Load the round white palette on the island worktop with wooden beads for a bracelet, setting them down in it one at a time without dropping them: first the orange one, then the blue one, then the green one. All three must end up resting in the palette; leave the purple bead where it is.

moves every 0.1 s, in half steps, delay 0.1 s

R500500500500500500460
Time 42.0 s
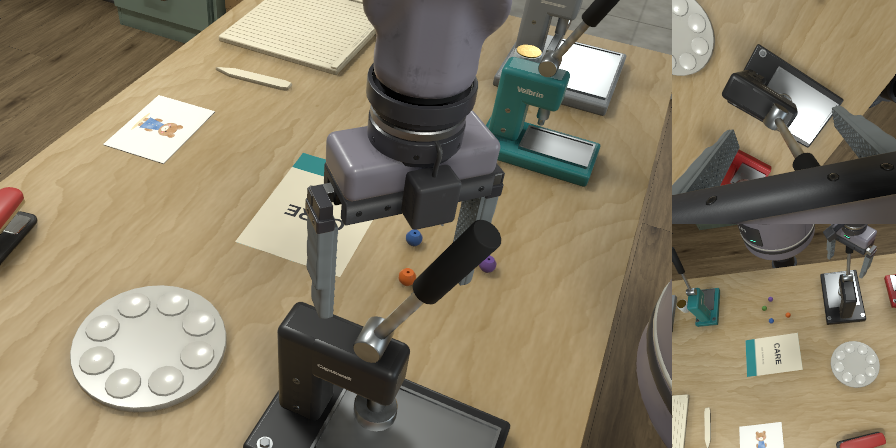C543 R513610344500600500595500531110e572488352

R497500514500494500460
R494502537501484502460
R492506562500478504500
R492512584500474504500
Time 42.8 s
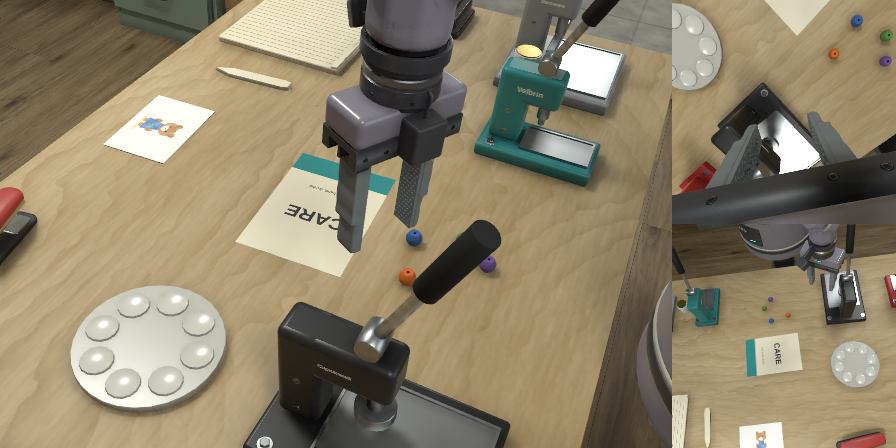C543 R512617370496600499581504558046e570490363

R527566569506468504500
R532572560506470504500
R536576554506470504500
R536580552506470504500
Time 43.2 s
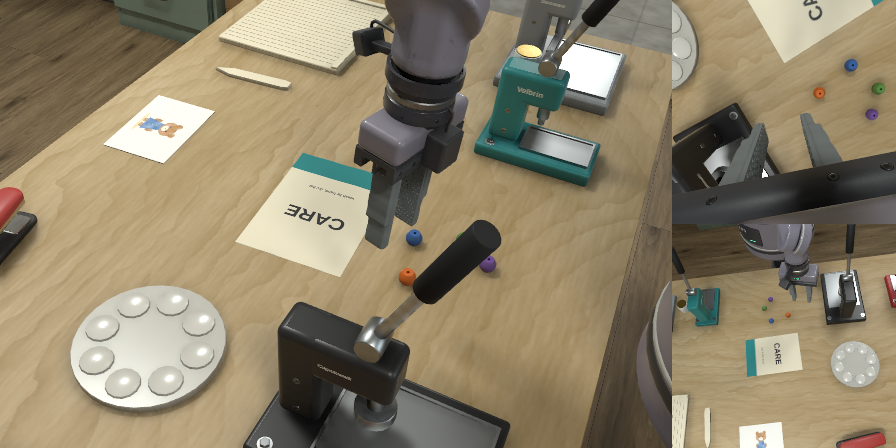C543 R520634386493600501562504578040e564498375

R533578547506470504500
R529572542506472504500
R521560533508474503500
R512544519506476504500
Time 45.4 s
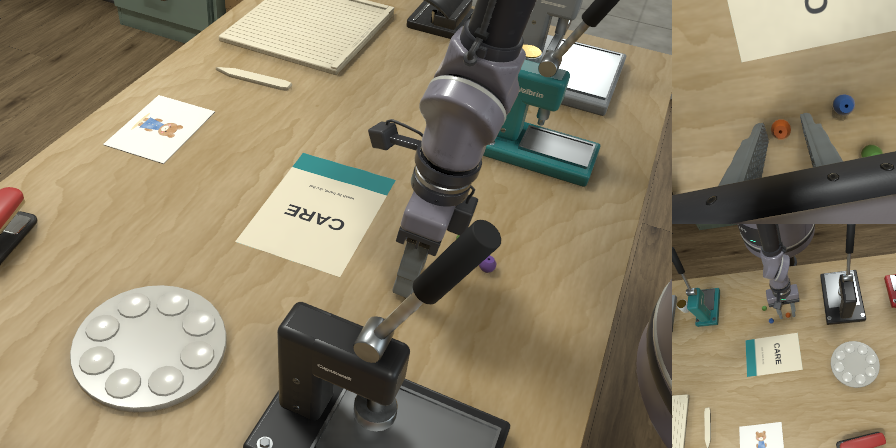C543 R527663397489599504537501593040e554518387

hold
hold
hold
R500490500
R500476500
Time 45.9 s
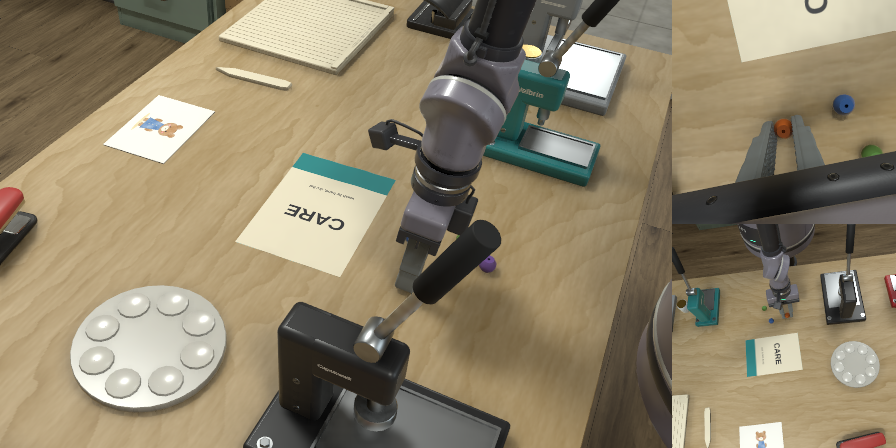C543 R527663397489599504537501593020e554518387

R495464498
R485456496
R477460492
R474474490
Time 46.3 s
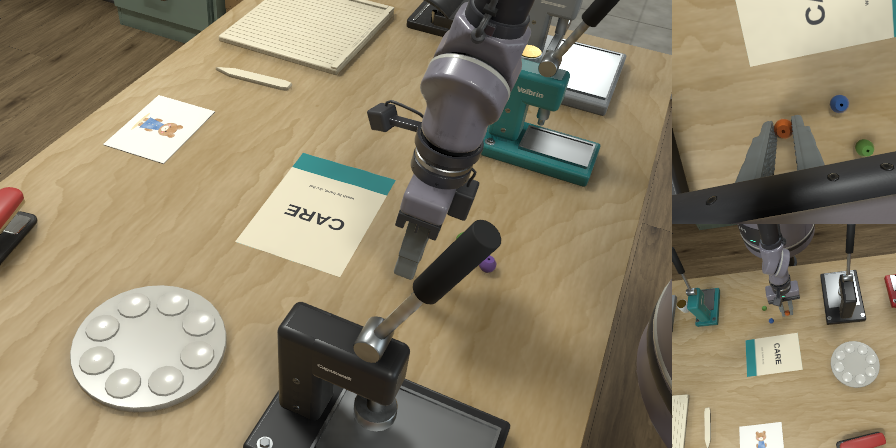C543 R526656397489599504537501593020e556512385

R482488493
R492498497
R497500499
hold
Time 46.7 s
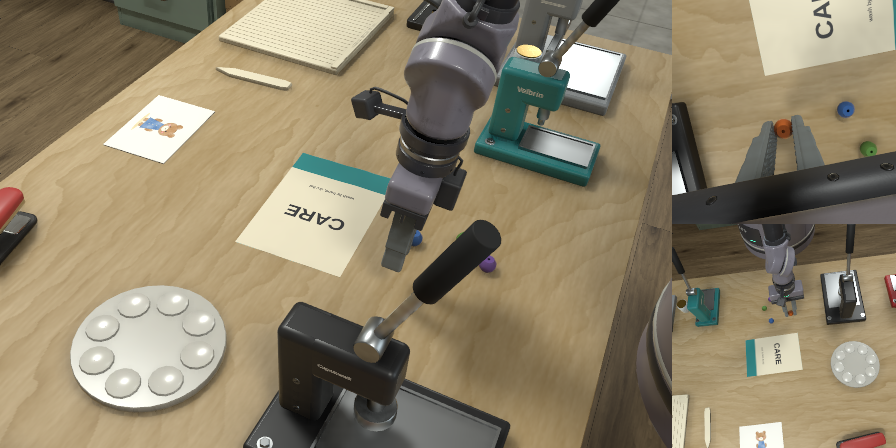C543 R522652395489599504537501593020e557510383

hold
R485500496500496500500
R462498488500492500500
R436494477500490500500
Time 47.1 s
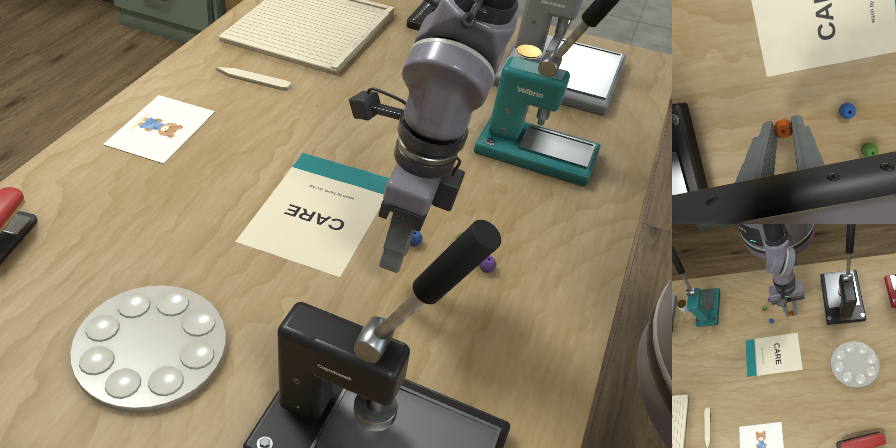C543 R521652395489599504536501593020e556510382

R414492467498490501500
R402492464499488503500
R397494464499488503500
R395496464499488503500
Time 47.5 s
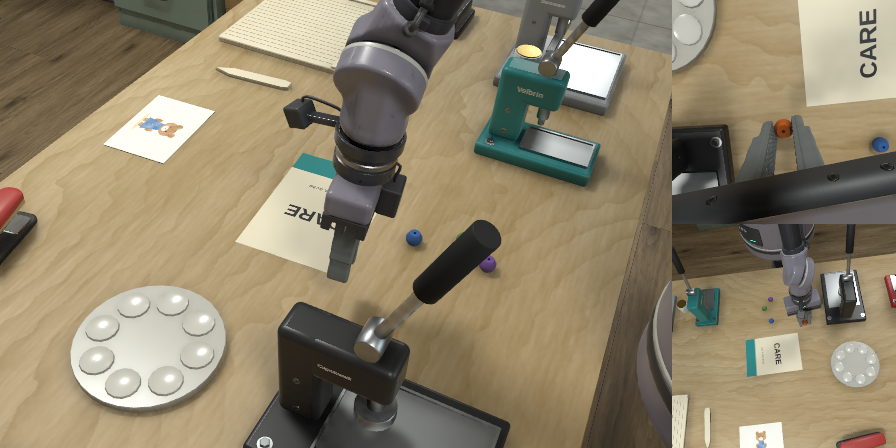C543 R500650387489599503527500596020e550518375

R395496463499488503500
R395498463499488503500
R395502464501488502500
R406514469502488504500
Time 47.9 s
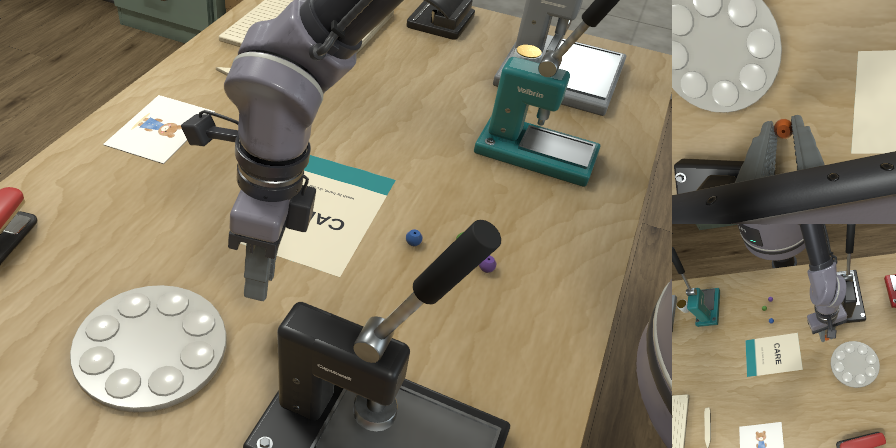C543 R480650380490599501519501598020e545528370

R421530473500488504500
R445542482500490504500
R471548493
R488542497499498503500
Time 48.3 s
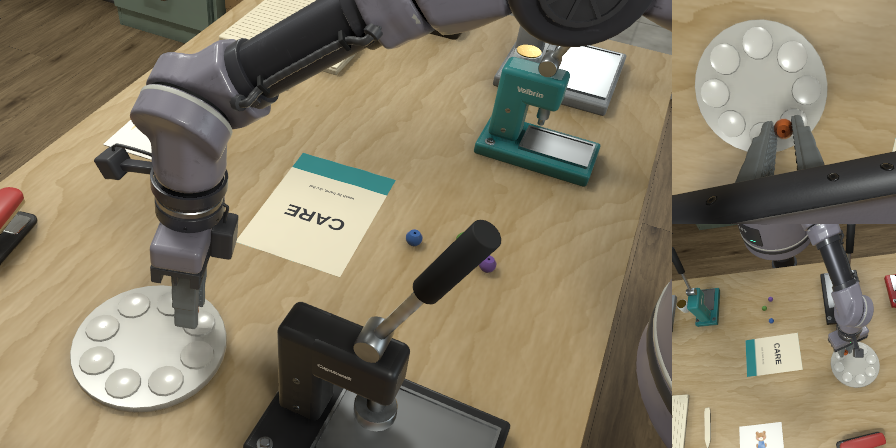C543 R463655374490599501511500599020e540550366

R497530497
R500516500
R500508500
hold
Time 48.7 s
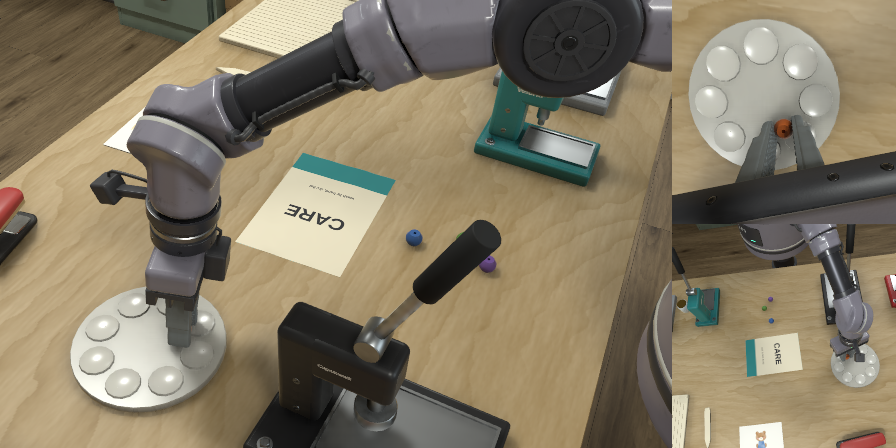C543 R461661374488599501510500599020e540557366

hold
R500508500500500500520
hold
hold
hold
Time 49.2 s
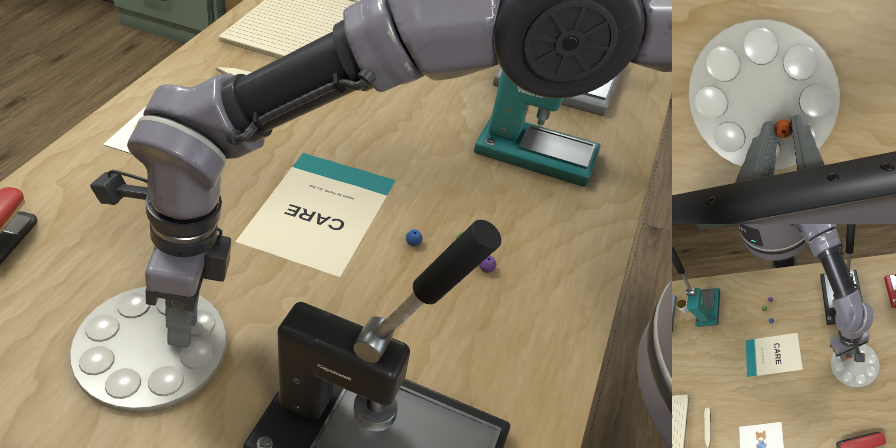C543 R461661374488599501510500599023e540558366

hold
hold
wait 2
R503482501
R509460505
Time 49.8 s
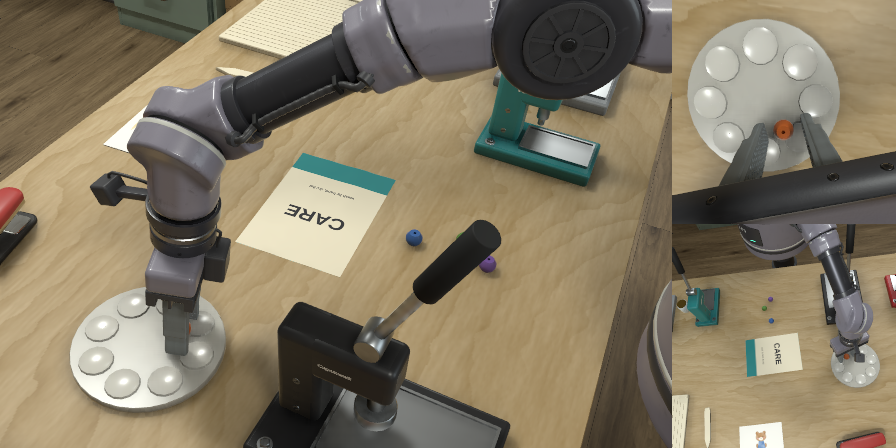C543 R461661374488599501510500599040e540558366

R530444520501502502500
R557444536501506502500
R576460546501510502500
R585482551501514502500
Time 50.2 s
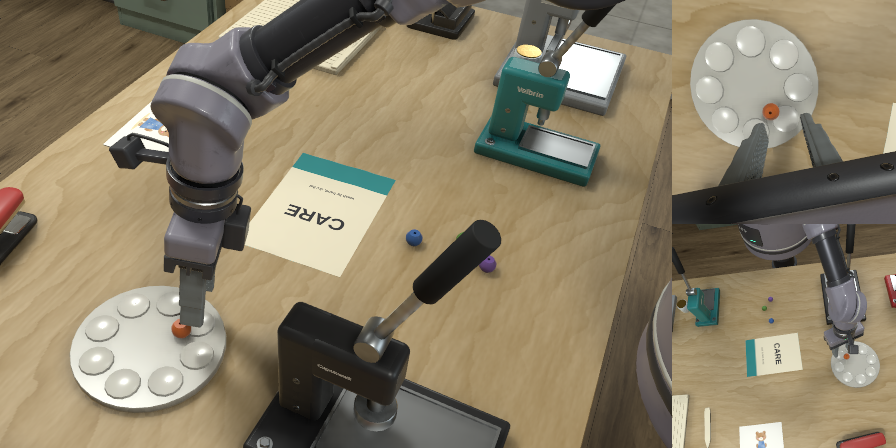C543 R468651378486599502512500599040e542538368

R589494551501516502500
R592500552501516502500
R593502554501516502500
R594502556501516502500
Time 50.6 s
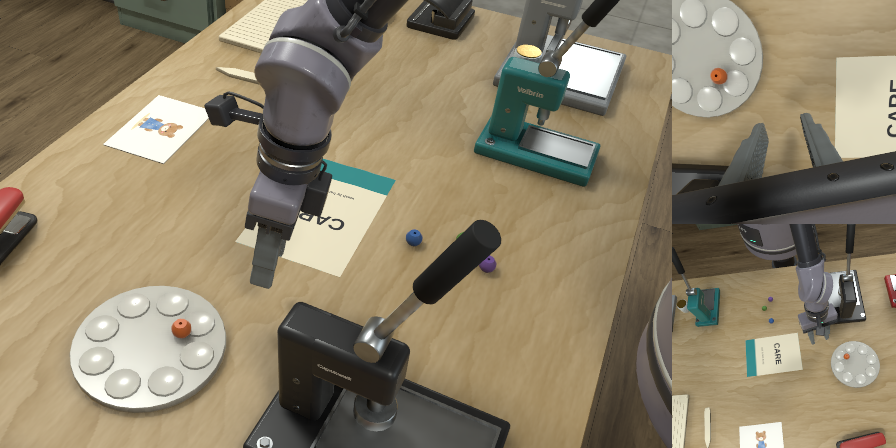C543 R490649390483598504524501597040e550518377

R592502556502518504500
R592504556502518504500
R592504556503516503500
R592506556503516503500
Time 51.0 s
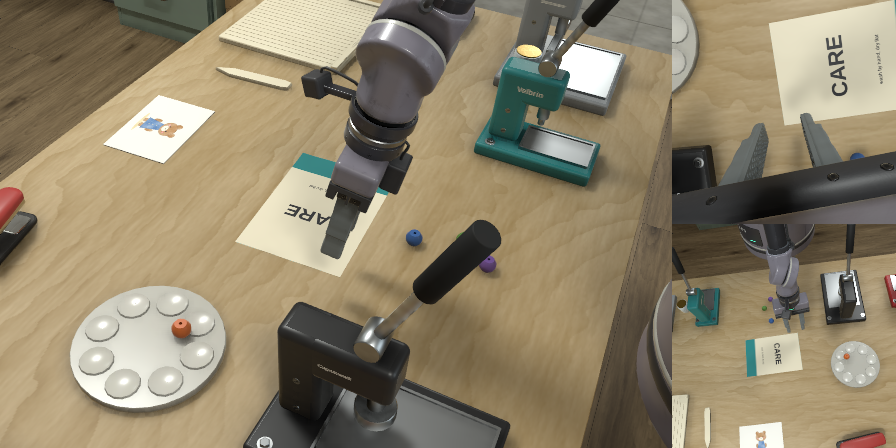C543 R510649403479598507537501593040e558511386

R586510552503516503500
R575514548503516501500
R556518539501514502500
R538518527502512504500
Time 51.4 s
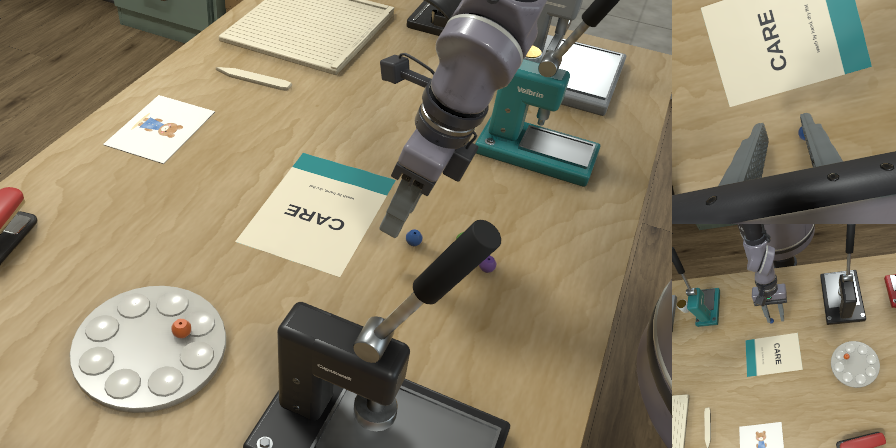C543 R525651412478597511546500589040e562509392

R520510515
hold
hold
R500500500500502500500
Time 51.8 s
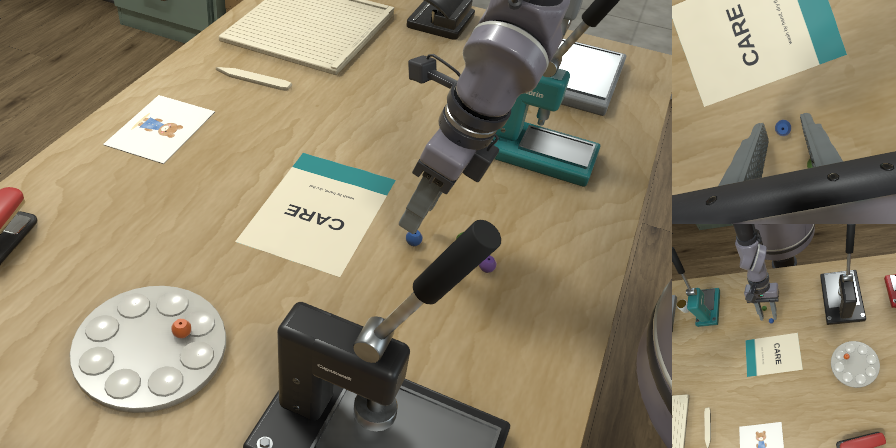C543 R530653415477596513551500586040e563510396

hold
hold
R500514500
R500528500
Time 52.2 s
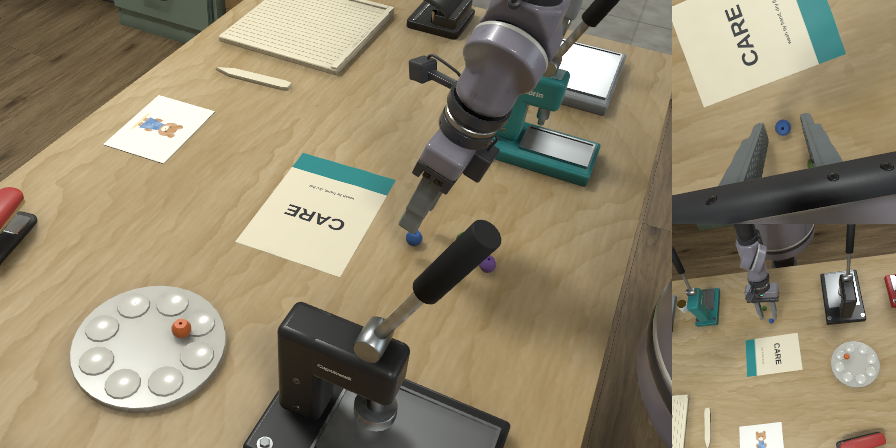C543 R530653415477596513552501586040e563510396

R500534500
R501534497
R501526497
R502518499
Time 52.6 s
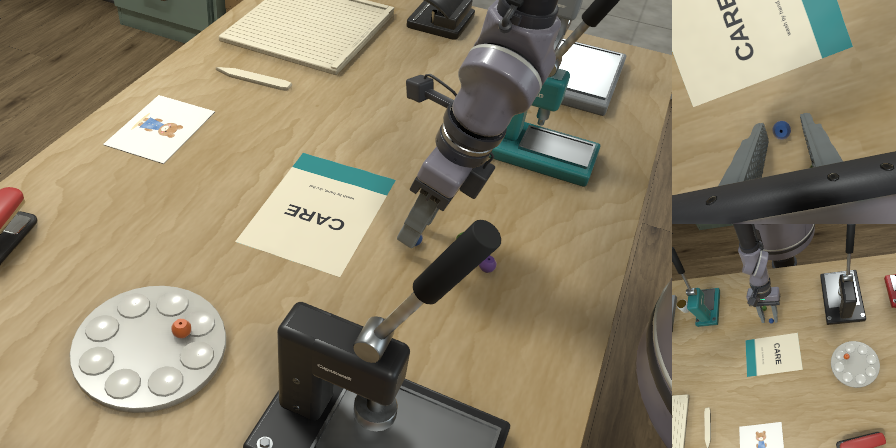C543 R530661415477596513552500586040e559517398

hold
R500502500
hold
hold
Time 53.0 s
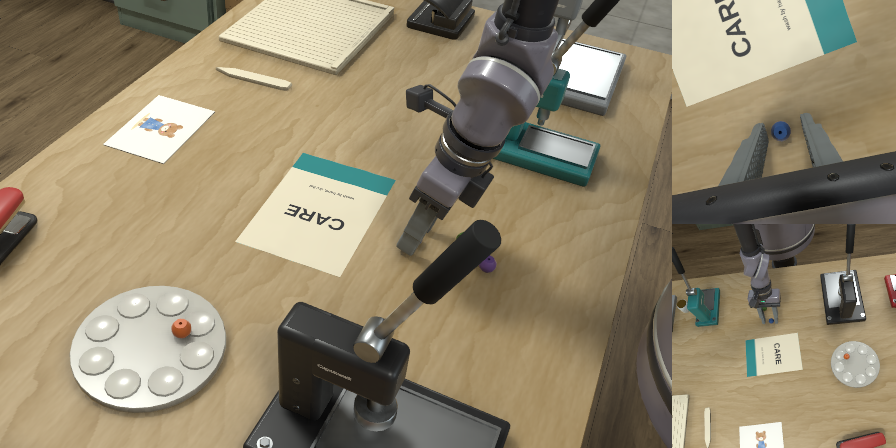C543 R530663415477596513552500586040e559518398

R500500500500498500460
hold
hold
hold
hold
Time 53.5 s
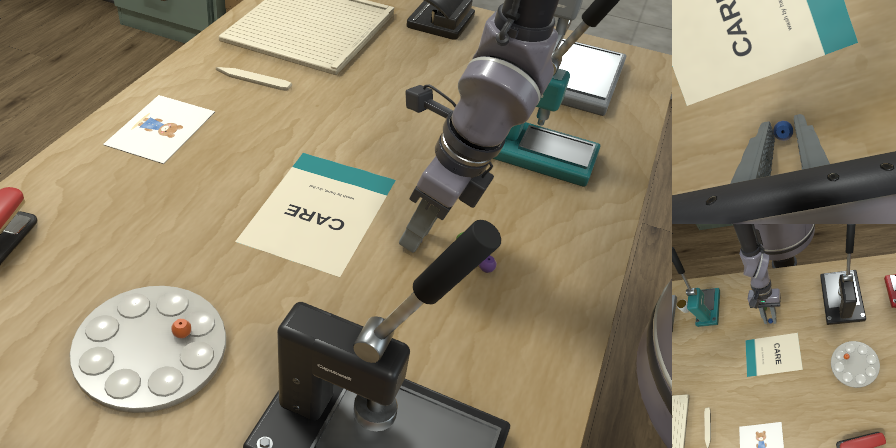C543 R530663415477596513551500586021e559518398

hold
R500492500
R499478498
R494464496
R486454493
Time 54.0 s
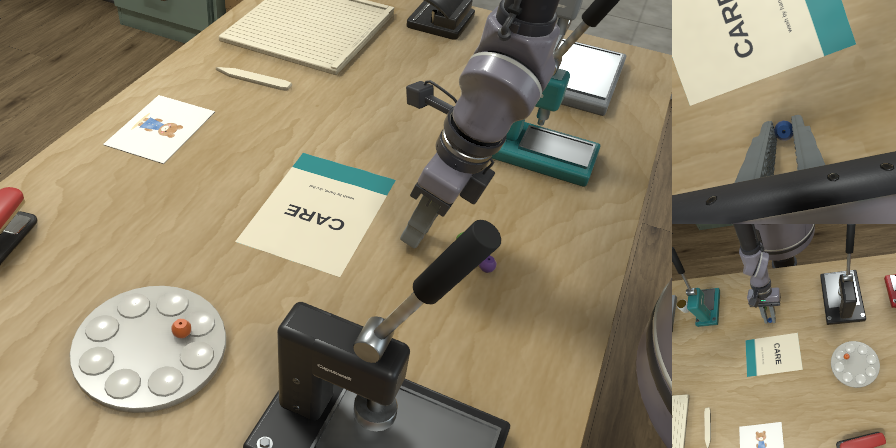C543 R530660415477596513551500586021e560516397

R479458492
R476474491497500499500
R482488493
hold
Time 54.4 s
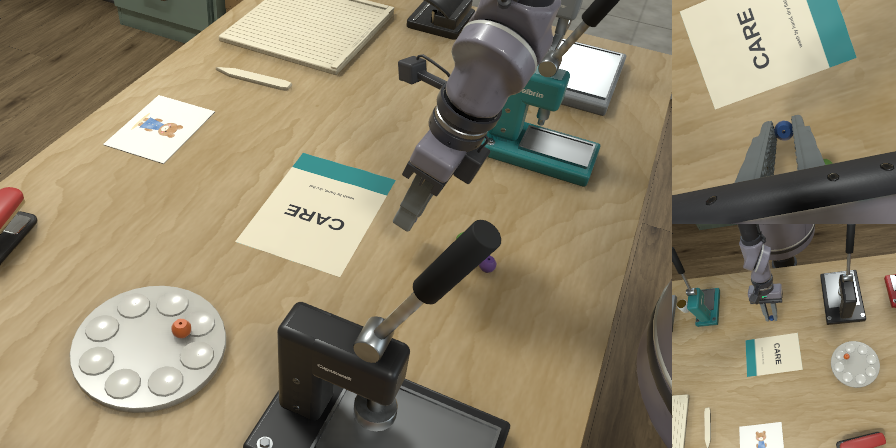C543 R526652413477597512551501586021e562509393

R497500499
hold
hold
R480498489501496502500
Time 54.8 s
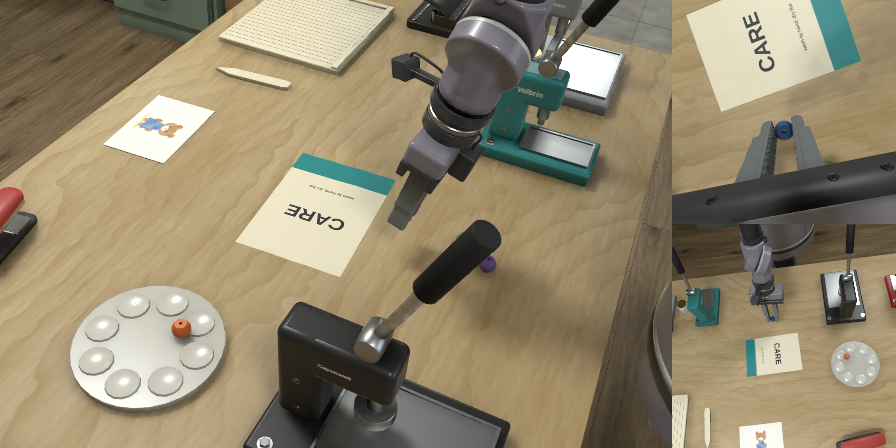C543 R525651413477597512551501586021e562509393

R458496479501490502500
R435498469500488500500
R413498459498486501500
R404496454498486501500
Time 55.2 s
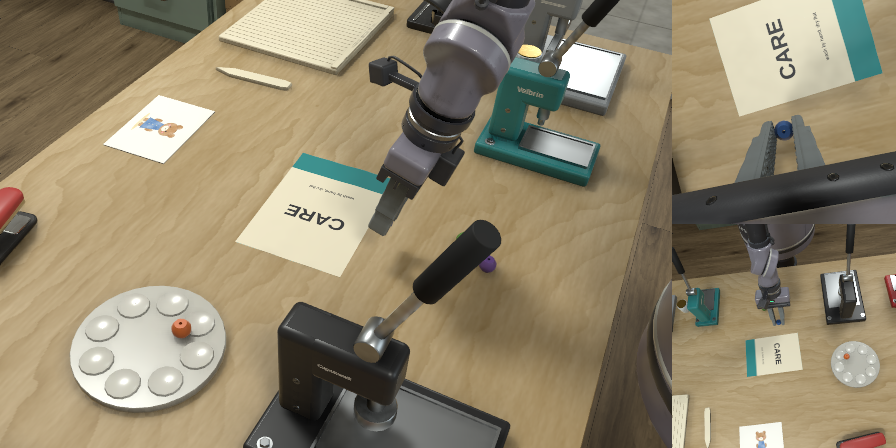C543 R514651408476597510545501590021e557512387

R403494452498486501500
R401492453499484503500
R402492455501484502500
R404494454501486502500
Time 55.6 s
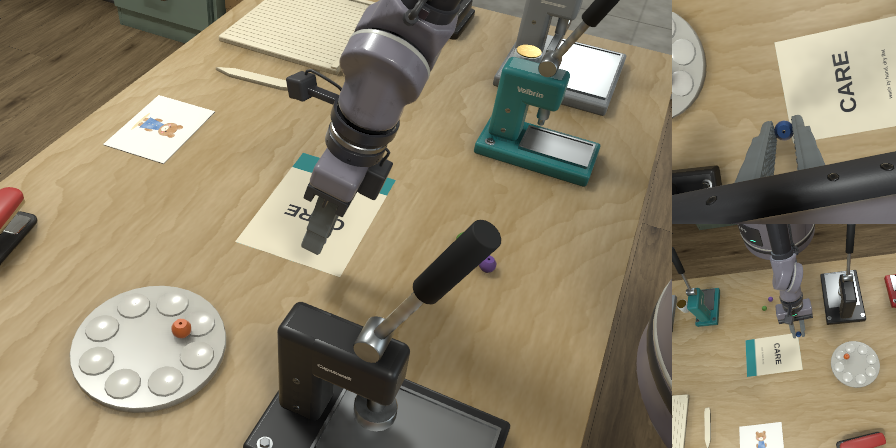C543 R493650398476597507534501594021e551518379

R406494453499486503500
R409494454499484503500
R409494456499484503500
R412500457501486502500
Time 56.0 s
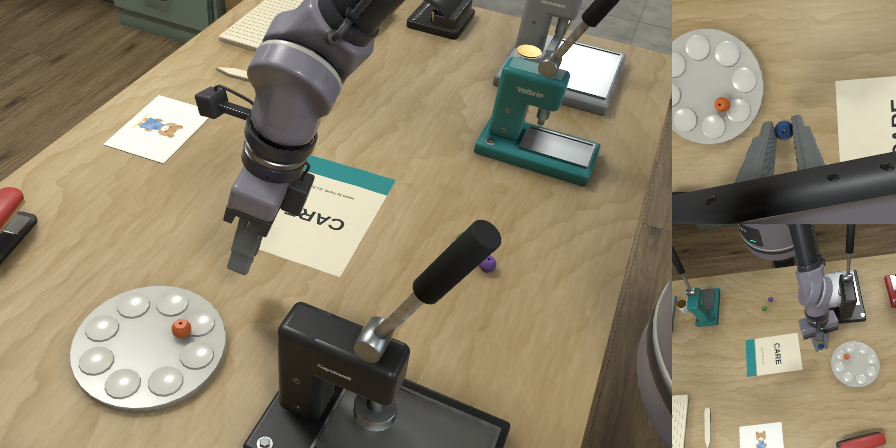C543 R472649388475597505523501597021e545529373

R415508460502486504500
R427524468502488504500
R442536477501490502500
R464542487499492503500
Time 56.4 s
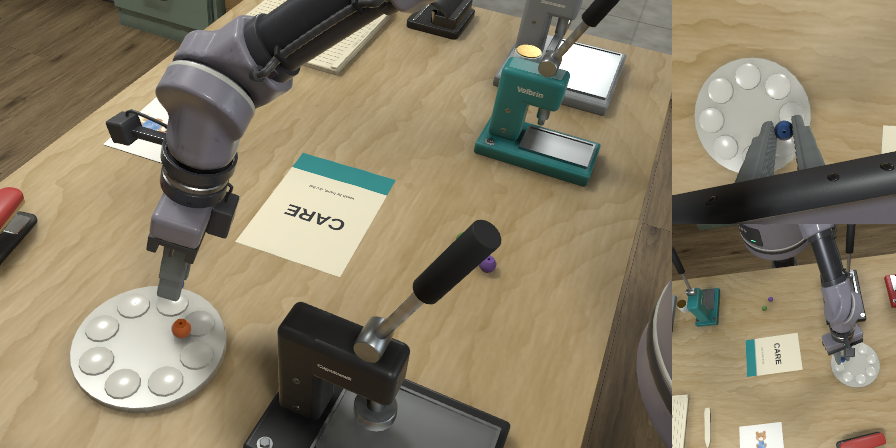C543 R456652380475597504514500599021e540549368

R482542495
R493532499500500504500
R498522501
R500510500
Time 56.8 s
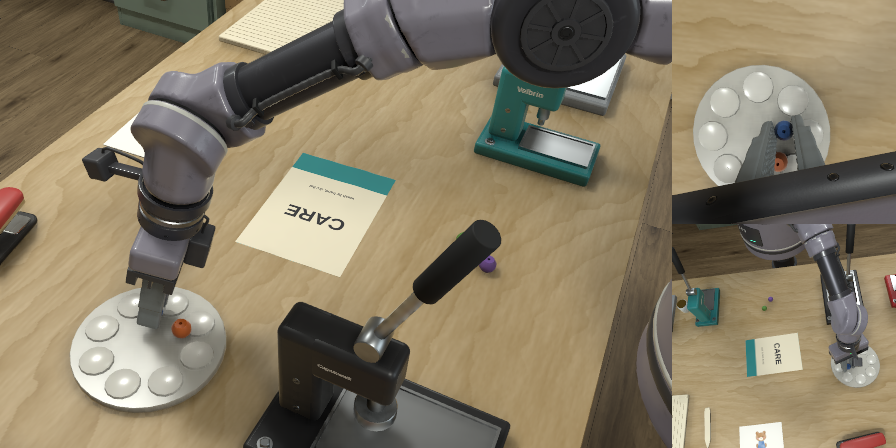C543 R452660378474596503512500599021e540558368

hold
hold
R501502502500500500519
hold
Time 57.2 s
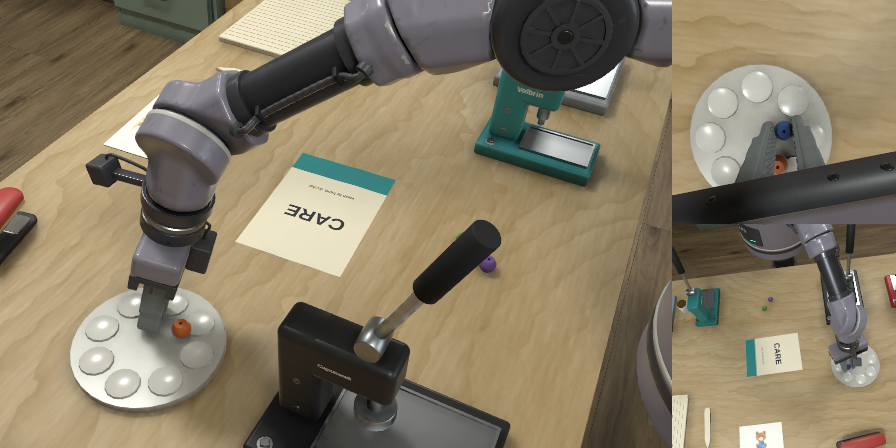C543 R452660378473596503512500599021e540558368

hold
hold
hold
hold
R500478500
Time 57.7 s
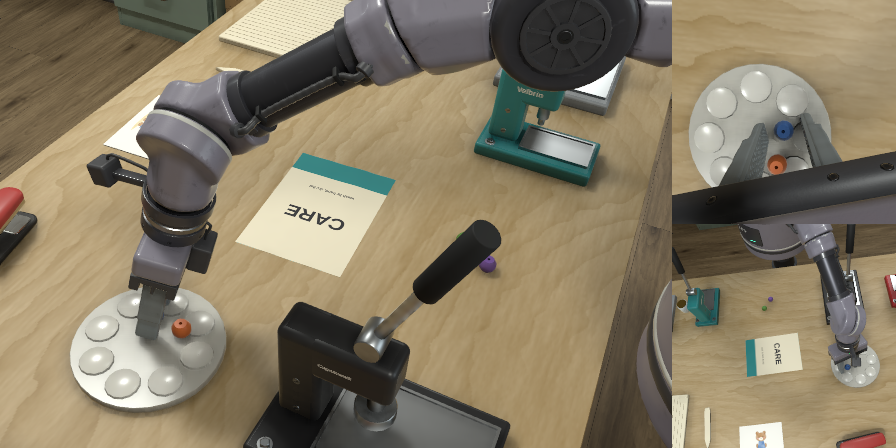C543 R452661379473596503512501599040e540558368

R505456502
R532446513501502497500
R560448524501504497500
R581464531499508498500
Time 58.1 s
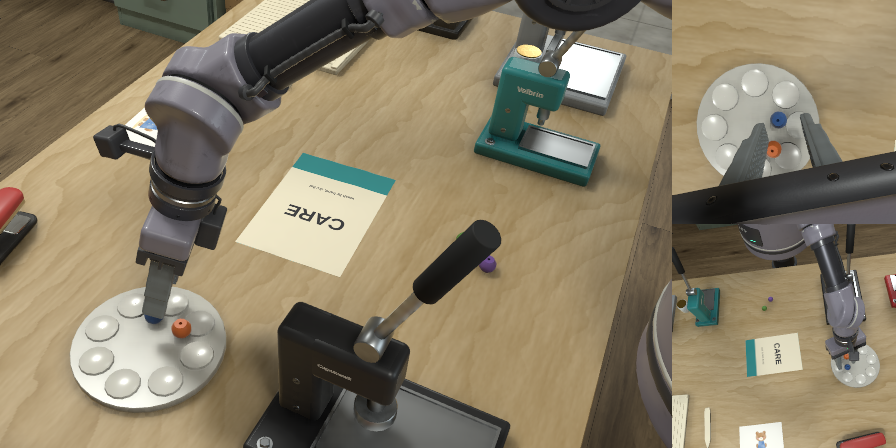C543 R459650381473596504513500599040e542539370

R592482537499510498500
R595496538499512498500
R595502538499514498500
R596502535498514496500
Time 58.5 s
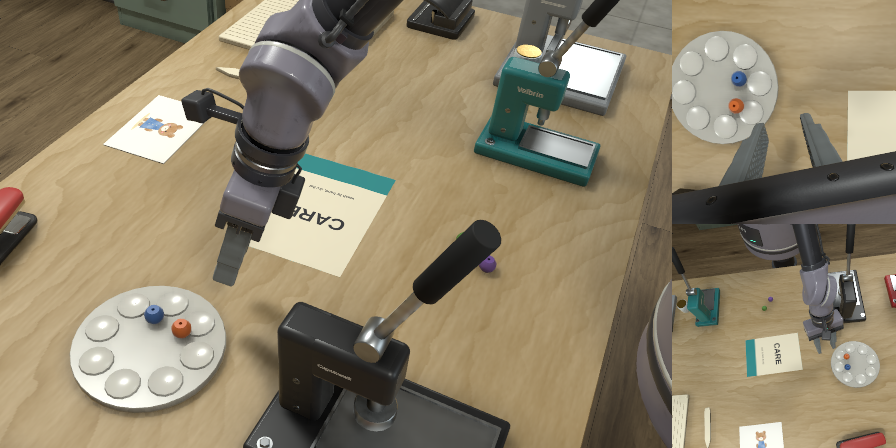C543 R477648388473596505521501598040e547525373

R597502534498514496500
R600504535499516498500
R600506535499516498500
R599504533501516497500
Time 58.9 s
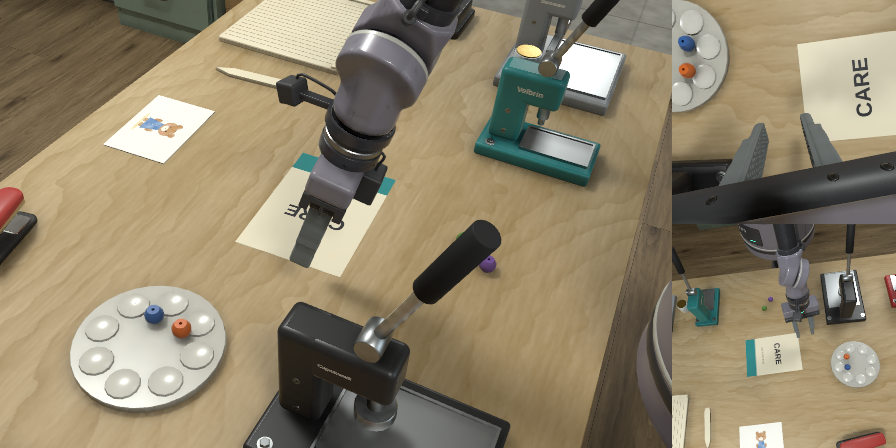C543 R498648396473596507532502595040e553514379

R597502534501516497500
R596502537499516498500
R596504541499516498500
R597506543501514497500
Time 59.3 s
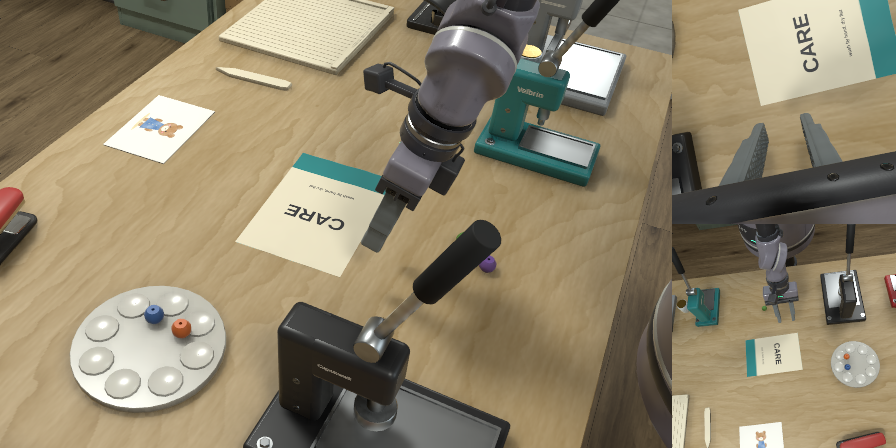C543 R520649403475596510543502590040e559508385

R595510540501514497500
R589512536501516497500
R578514530503514497500
R558516523501512497500
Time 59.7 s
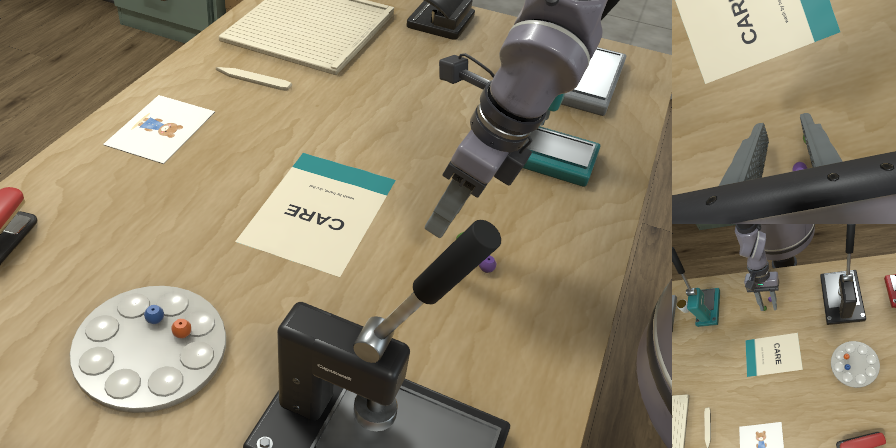C543 R542651412477596513553501585040e567506396

R537514515501512497500
R518510507
R505504502500502500500
hold
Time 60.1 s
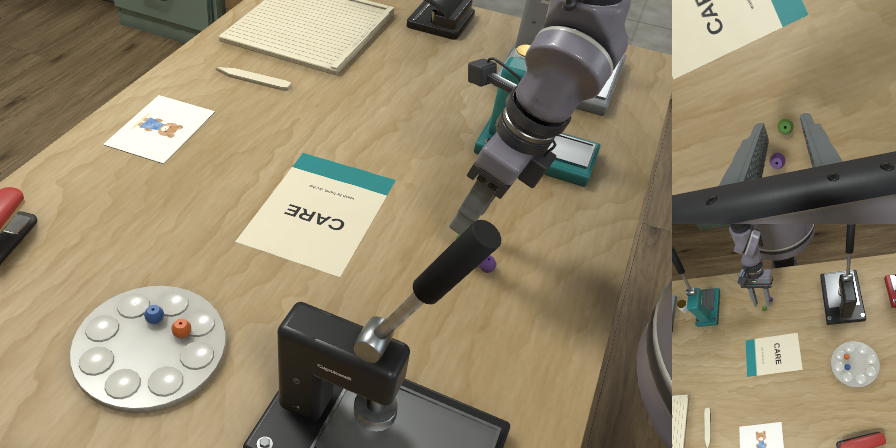C543 R546653414478596515557500582040e567508399

R501500502
R500502500
R499514498
R497526499
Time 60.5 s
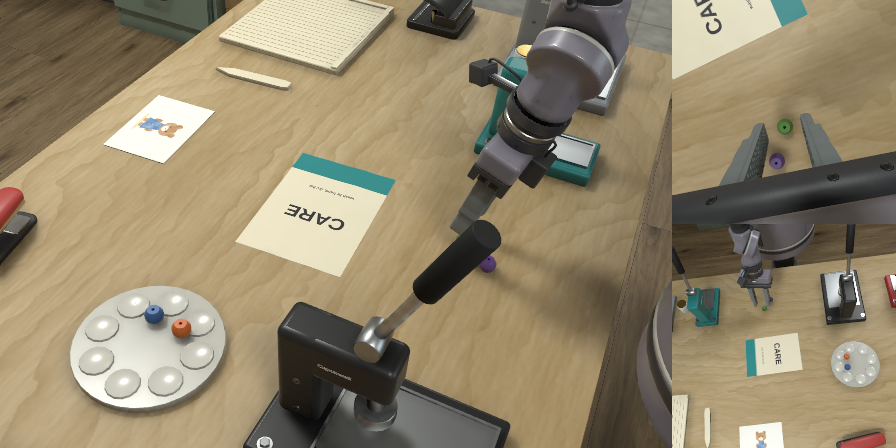C543 R547654414478596515558501582040e567508400

R496534502
R500534500
R500526500
R500518500
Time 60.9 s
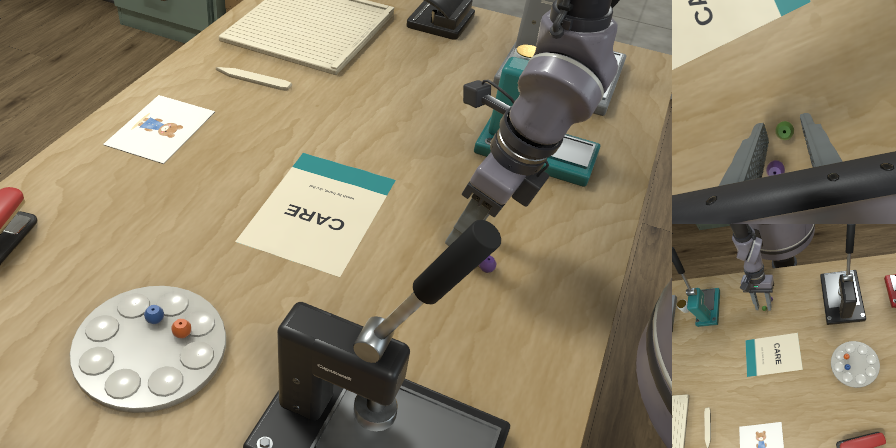C543 R546661414478597515557501582040e563516402

hold
R500502500
hold
hold
R500500500500500500460
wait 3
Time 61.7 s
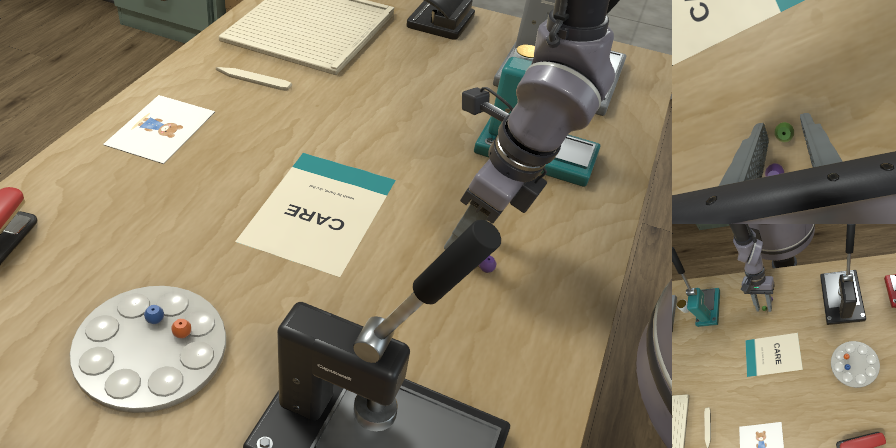C543 R546662414478596515557501582040e563517402

hold
hold
hold
hold
R500492500
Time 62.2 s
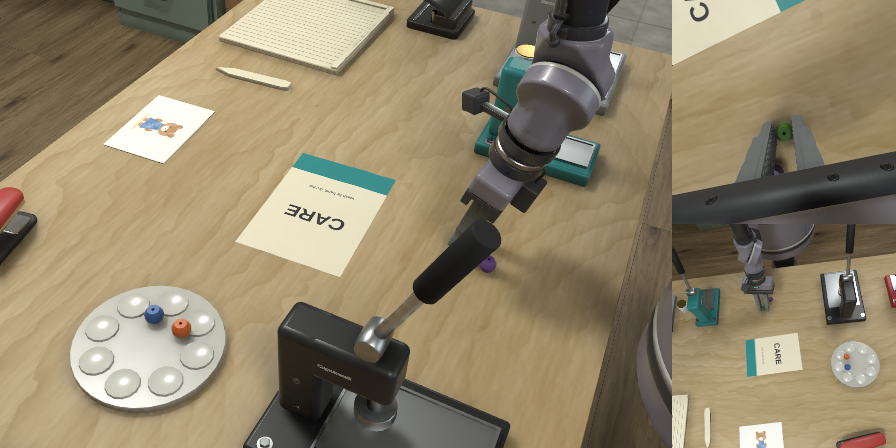C543 R546662414478596515557501582020e563517402

R498478501
R494464496
R487456490
R482460488
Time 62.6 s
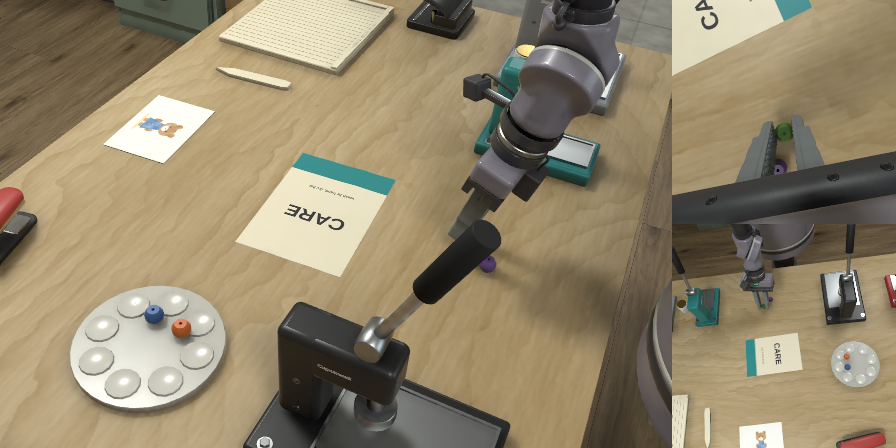C543 R545655413478596515558501582020e565510399

R477474488498500501500
R482488493
R492498497
R497500499
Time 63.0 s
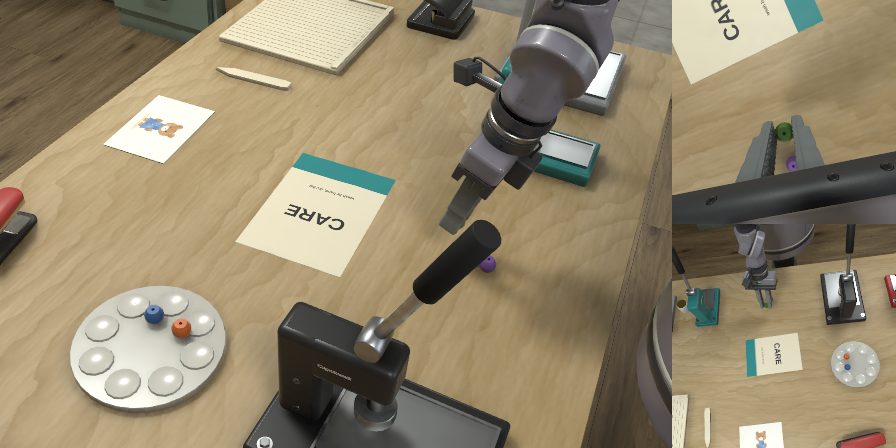C543 R541652411478596514558501582020e566507396

hold
hold
R481498491500494500500
R459498481500488500500
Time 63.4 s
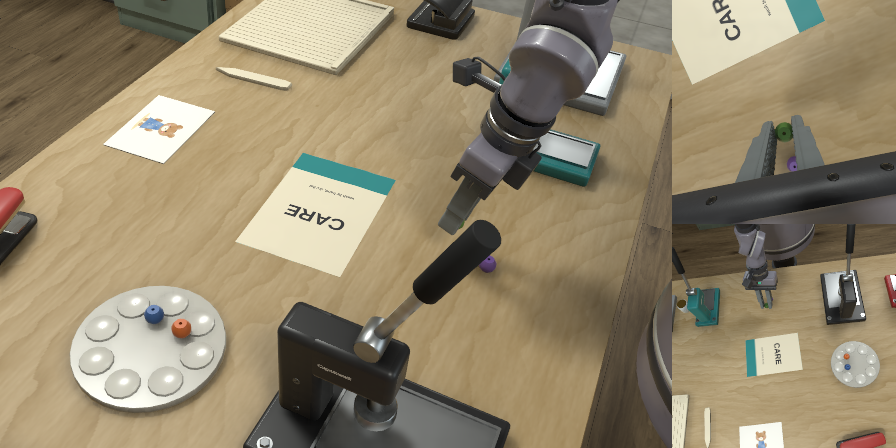C543 R540651410477596514556501583020e565507394

R436498467498486501500
R416496458498486501500
R411494455498486501500
R411494455498484501500
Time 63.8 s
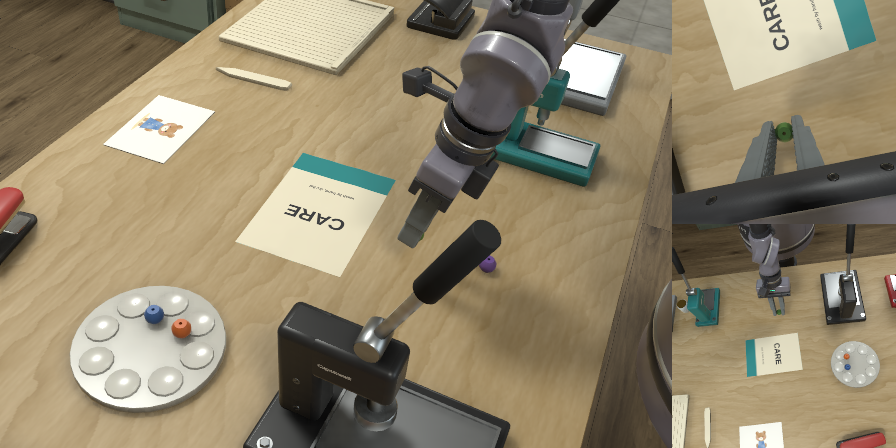C543 R523651402477597511547502588020e559508386

R409494456499484503500
R406496453499484503500
R404496450501482502500
R405494447501482502500
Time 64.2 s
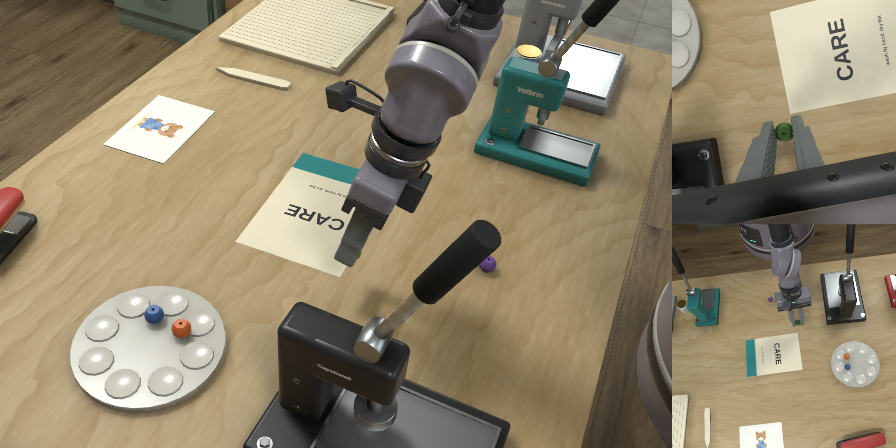C543 R503650392475597507535502594020e554512378

R409494450500484500500
R411496455500484500500
R408496459499482503500
R408496459499482503500
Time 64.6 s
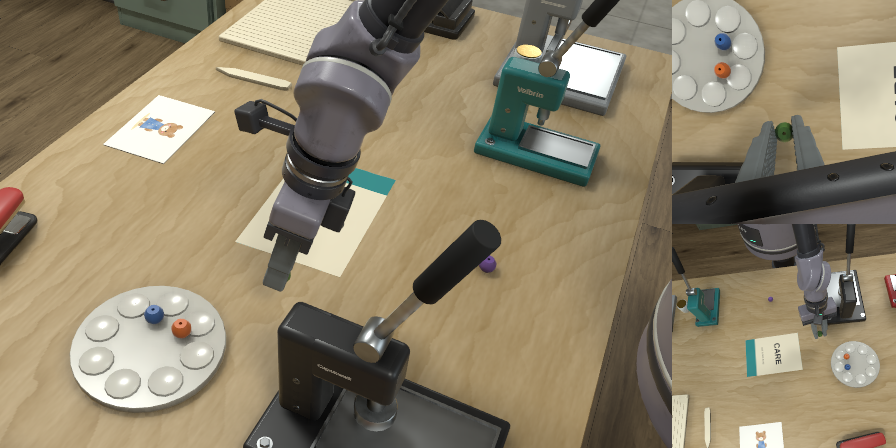C543 R482649382475597504522502597020e548520371

R408494459501484502500
R409496454502486504500
R411504455502486504500
R415514460501486502500
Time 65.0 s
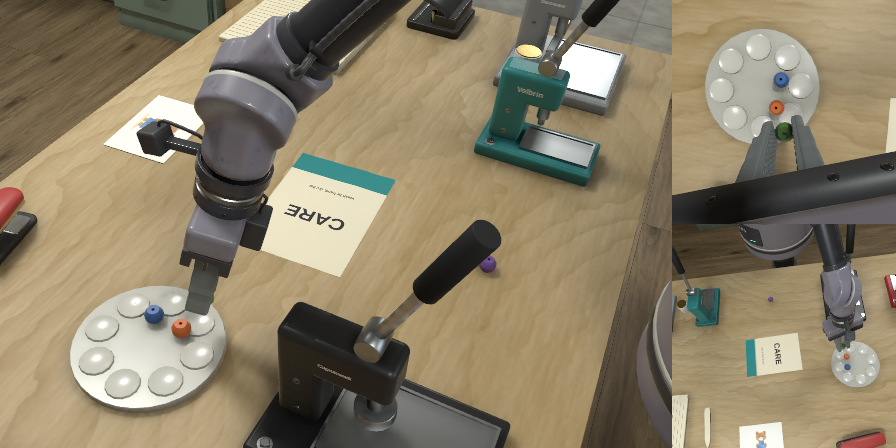C543 R465648373475597503513501599020e544530366

R429526467499488503500
R448538476500492504500
R469544489
R484542498
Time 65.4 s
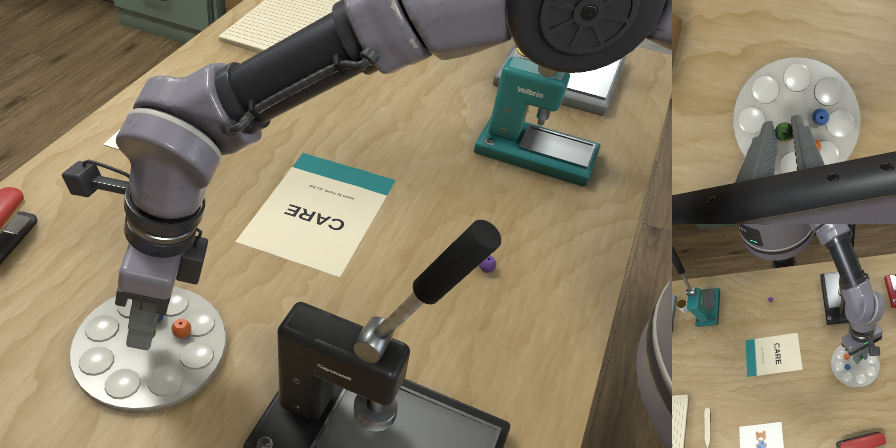C543 R451656366475597501505500600020e539554362

R493532503
R499522503
R501512502
hold
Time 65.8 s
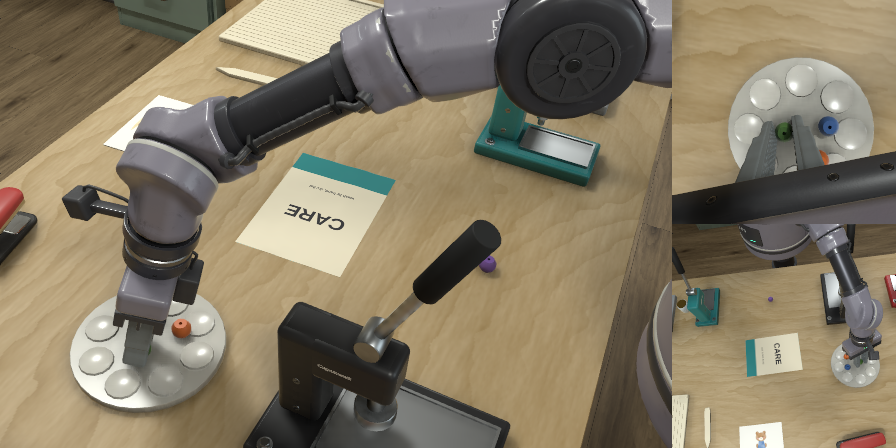C543 R450660367473596501505501600020e539560362

hold
R500506500500500500520
hold
hold
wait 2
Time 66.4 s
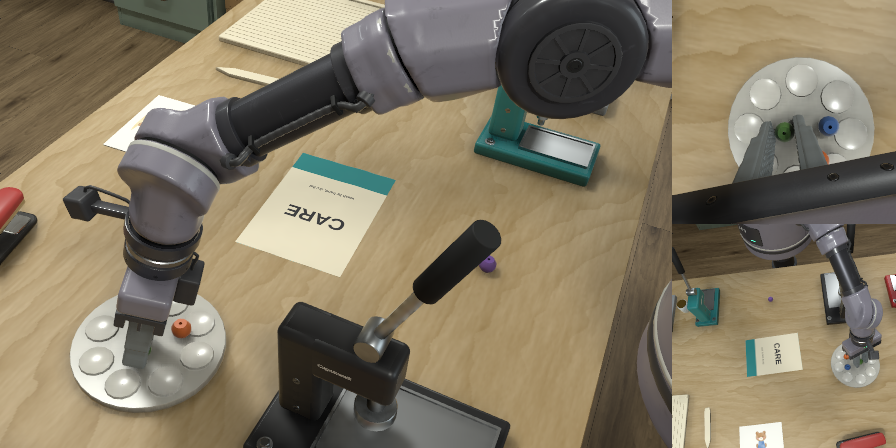C543 R450661366473596501505500600034e539560362

R501500502
R501488502
R500466500
R504440500
